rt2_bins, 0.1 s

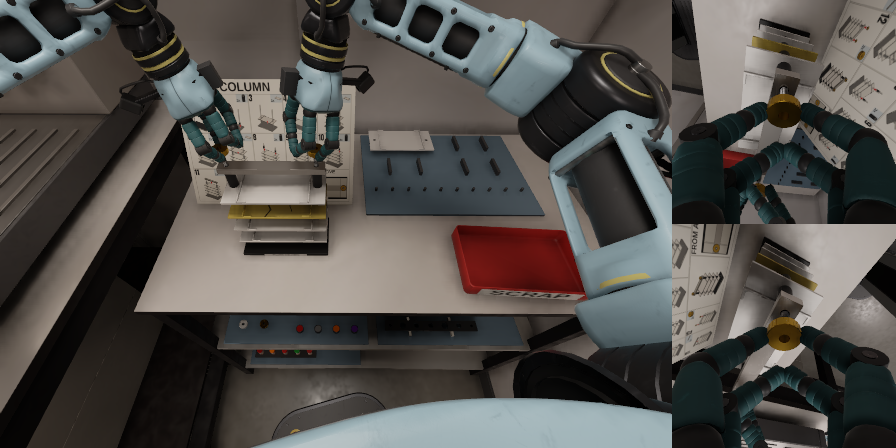R 507 -59 277, -5 25 -97, -98 -22 -1, 21, tips 19 -18 130, 19 19 131, -19 6 127, -19 -6 127. L 550 67 276, 0 -26 -97, 100 0 0, 21, tips 18 18 130, 19 -19 131, -19 -6 126, -19 6 126. Base. Camera 127 -18 574, 58 -14 -80, -24 -97 0

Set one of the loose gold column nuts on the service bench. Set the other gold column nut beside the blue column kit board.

0 130 120 126 128 128 124 240 128 128 128 128 128 128 128 128 128 128 128 128 129 136 125 128 128 126 241 128 128 128 128 128 128 128 128 128 128 128 128 128 128 128
